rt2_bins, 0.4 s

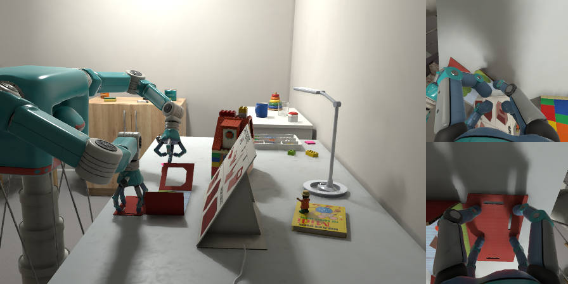R 332 -50 15, 0 0 -100, -72 69 0, 72, tips 0 -43 123, 43 0 123, 0 43 123, -43 0 123. L 416 256 82, 0 -53 -85, 0 85 -53, 5, tips 0 -1 123, 19 0 91, 0 -19 91, -19 0 91. Base. Camera 645 -1297 538, -4 97 -23, 100 4 2

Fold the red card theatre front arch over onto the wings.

0 128 128 128 128 128 128 109 128 128 128 128 128 128 128 128 128 128 128 128 128 127 130 132 128 126 247 128 128 128 128 128 128 128 128 128 128 128 128 128 128 128
